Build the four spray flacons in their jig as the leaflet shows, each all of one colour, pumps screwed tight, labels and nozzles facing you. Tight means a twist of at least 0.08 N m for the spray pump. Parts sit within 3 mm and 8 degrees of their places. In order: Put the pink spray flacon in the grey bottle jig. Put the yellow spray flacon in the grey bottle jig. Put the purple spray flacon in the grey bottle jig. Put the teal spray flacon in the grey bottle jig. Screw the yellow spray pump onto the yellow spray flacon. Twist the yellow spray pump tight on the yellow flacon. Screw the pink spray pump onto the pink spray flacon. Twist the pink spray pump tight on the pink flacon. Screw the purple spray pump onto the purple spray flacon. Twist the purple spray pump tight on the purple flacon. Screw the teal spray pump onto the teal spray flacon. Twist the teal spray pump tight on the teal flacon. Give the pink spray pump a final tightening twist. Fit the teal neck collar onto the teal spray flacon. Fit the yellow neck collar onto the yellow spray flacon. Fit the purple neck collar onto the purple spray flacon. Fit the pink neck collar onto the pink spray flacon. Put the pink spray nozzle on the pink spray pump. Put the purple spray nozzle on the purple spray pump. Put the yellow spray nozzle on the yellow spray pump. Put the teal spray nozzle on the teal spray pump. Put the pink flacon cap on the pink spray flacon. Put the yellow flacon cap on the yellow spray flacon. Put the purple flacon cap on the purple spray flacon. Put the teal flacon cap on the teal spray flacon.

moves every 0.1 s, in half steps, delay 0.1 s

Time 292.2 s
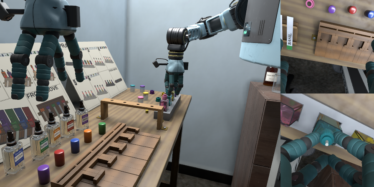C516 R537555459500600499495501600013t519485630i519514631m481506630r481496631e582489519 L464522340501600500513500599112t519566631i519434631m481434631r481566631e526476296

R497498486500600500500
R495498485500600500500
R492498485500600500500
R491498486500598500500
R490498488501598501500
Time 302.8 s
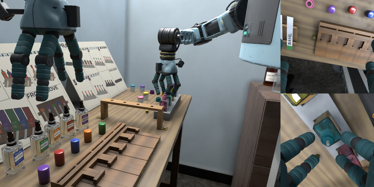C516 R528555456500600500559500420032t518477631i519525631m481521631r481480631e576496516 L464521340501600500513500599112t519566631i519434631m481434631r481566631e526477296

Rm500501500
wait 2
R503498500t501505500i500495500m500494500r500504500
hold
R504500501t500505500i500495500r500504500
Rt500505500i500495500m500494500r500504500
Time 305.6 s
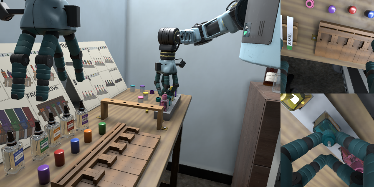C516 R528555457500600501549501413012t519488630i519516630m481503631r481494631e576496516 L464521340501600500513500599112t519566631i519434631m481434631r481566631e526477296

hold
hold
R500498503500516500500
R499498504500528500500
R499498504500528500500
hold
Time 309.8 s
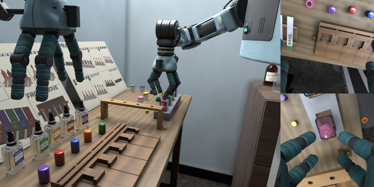C516 R524550438500600501581501442029t519478631i519523631m481522631r481478631e560501505 L464522340501600500513500599112t519566631i519434631m481434631r481566631e526476296

hold
R500502503
R500504503
R500508503
R499512501
R499516501
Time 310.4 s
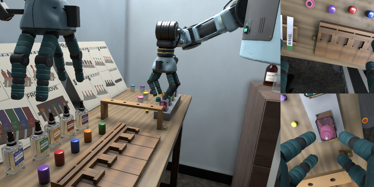C516 R524551438500600501581501442029t519478631i519523631m481522631r481478631e560501505 L464522340501600500513500599112t519566631i519434631m481434631r481566631e526476296

R500518503
R501516501
R503512500
R503506500
hold
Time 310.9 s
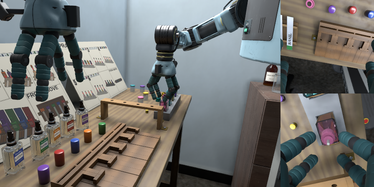C516 R523554438500600501581501442029t519478631i519523631m481522631r481478631e561503505 L464522340501600500513500599112t519566631i519434631m481434631r481566631e526476296

hold
hold
Rt500505500i500495500m500494500r500505500
hold
Rt500505500m500494500r500505500
Rt500505500i500495500m500494500r500505500
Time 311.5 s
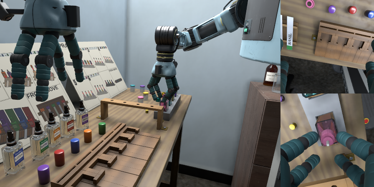C516 R523555438500600501581501442021t519482631i519519631m481517631r481482631e561503505 L464522340501600500513500599112t519566631i519434631m481434631r481566631e526476296

Rt500505500m500494500r500505500
Rt500505500i500495500m500494500r500505500
Rt500500499i500501500m500494500r500505500
Rm500494500r500505500
Rm500494500r500505500
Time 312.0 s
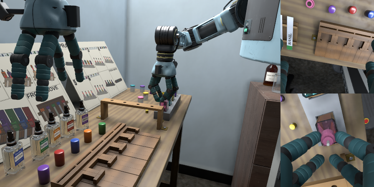C516 R523555438500600501581501442016t519485631i519518632m481509632r481489631e561503505 L464522340501600500513500599112t519566631i519434631m481434631r481566631e526476296

Rr500505500
Ri500498499m500498499r500501499
Rt500509497i500484494m500486492r500514493
Rt500517493i500472487m500474483r500526484
Rt500523488i500466480m500467475r500533477
Rm500468476
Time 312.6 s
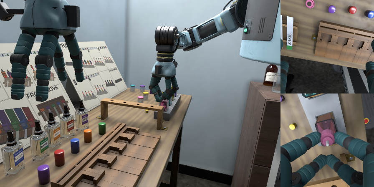C516 R523555438500600501581501442013t519486630i519515630m481504630r481493630e561503505 L464522340501600500513500599112t519566631i519434631m481434631r481566631e526476296

hold
Rt500521489
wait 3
R500500503500516500500
R499500504500528500500
R499500504500528500500
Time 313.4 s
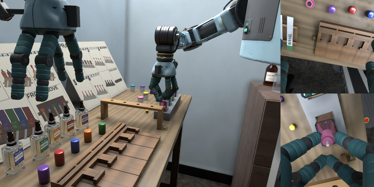C516 R523555439500600501579501439011t519487630i519515630m481504630r481494630e561503505 L464522340501600500513500599112t519566631i519434631m481434631r481566631e526476296

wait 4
Rt500516493i500474487m500475484r500525485
Rt500506498i500491497m500491496r500509496
Rt500499500i500501500m500501500r500499500
Rt500497500i500503500m500503500r500497500
Rt500495500i500504500m500505500r500495500
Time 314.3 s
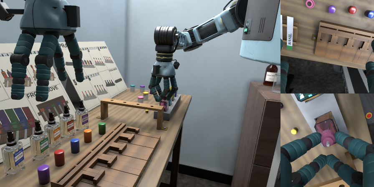C516 R523555439500600501573500431014t518486630i519516631m481505631r481493631e561503505 L464522340501600500513500599112t519566631i519434631m481434631r481566631e526476296

Rt501490501i500508500m500515500r500487500
Rt501493501i500508500
R503498500t500498501i500502500m500511500
Rt500501500m500506500r500495500
hold
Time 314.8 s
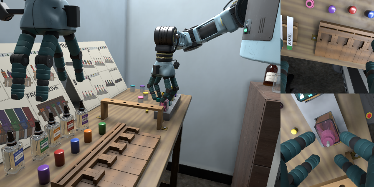C516 R523555439500600501572500431031t519477631i519524631m481519631r481480631e561503505 L464522340501600500513500599112t519566631i519434631m481434631r481566631e526476296

hold
Rt500504500i500495500m500495500r500505500
Rm500495500r500505500
Rt500504500i500495500m500495500
Rt500504500i500495500m500495500r500505500
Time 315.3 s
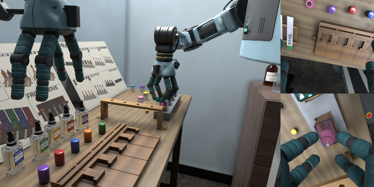C516 R523555439500600501572500431021t519482631i519519631m481518631r481482631e561503505 L464522340501600500513500599112t519566631i519434631m481434631r481566631e526476296

Rt500504500i500496500m500495500r500505500
Rt500504500i500495500m500495500r500505500
Rt500499500i500501500m500495500r500505500
Rm500495500r500505500
Rm500495500r500505500
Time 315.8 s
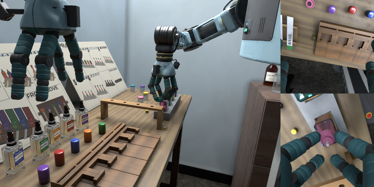C516 R523555439500600501572500431017t519484631i519517632m481511631r481488631e561503505 L464522340501600500513500599112t519566631i519434631m481434631r481566631e526476296

Rm500495500r500505500
Rm500495500r500505500
Rt500505498i500492497m500494497r500506497
Rt500515494i500477490m500480488r500520488
Rt500523489i500466481m500469478r500531478
Rt500524487i500464477m500466474r500533474
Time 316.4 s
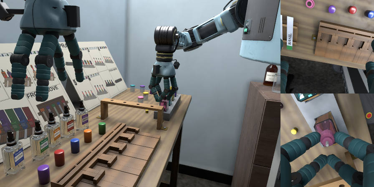C516 R523555439500600501572500431014t519485630i519515630m481505630r481494630e561503505 L464522340501600500513500599112t519566631i519434631m481434631r481566631e526476296

Ri500465478m500467475r500533476
Rt500523488
Rr500532476
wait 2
R500500503500516500500
R497500503500528500500
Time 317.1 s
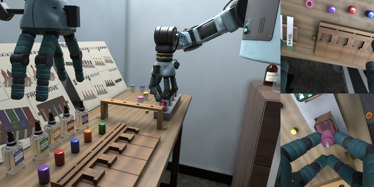C516 R523555439500600500572500431012t518487629i519515630m481505630r481495630e561503505 L464522340501600500513500599112t519566631i519434631m481434631r481566631e526476296

R497500503500528500500
hold
Rt500517493i500471484m500473482r500526483
Rt500511496i500479490m500481489r500518490
hold
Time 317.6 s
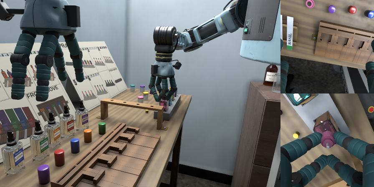C516 R523555439500600500562500422011t518487630i519515630m481505630r481495630e561504505 L464521340501600500513500599112t519566631i519434631m481434631r481566631e526476296

Rt500514494i500475488m500477486r500522487
R500500503500510500500t500518491i500470483m500473481r500527481
R499500504500524500500t500521489i500467480m500470478r500530478
R499500504500530500500t501522488i500465477m500467475r500533475
hold
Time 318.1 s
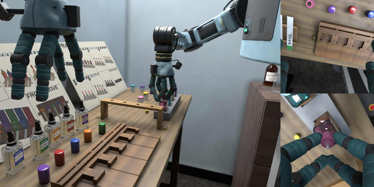C516 R522555440501600501556500417011t518487629i519514630m481505630r481495630e562504505 L464522340501600500513500599112t519566631i519434631m481434631r481566631e526476296

hold
Rt500521489
hold
hold
Rt500511496i500480491m500482490r500518490
Rt501500500i500501500m500499500r500499500
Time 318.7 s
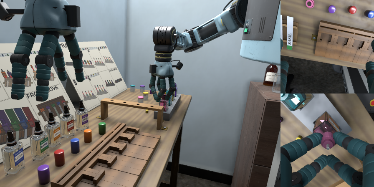C516 R522555440501600500551500414011t518487629i519514630m481505630r481495630e562504505 L464521340501600500513500599112t519566631i519434631m481434631r481566631e526476296

Rt501498500i500502500m500502500r500498500
Rt501496500i500504500m500504500r500496500
Rt500492500i500507500m500513500r500488500
Rt500490501i500508500m500514500r500487500
Rt500495501i500505500
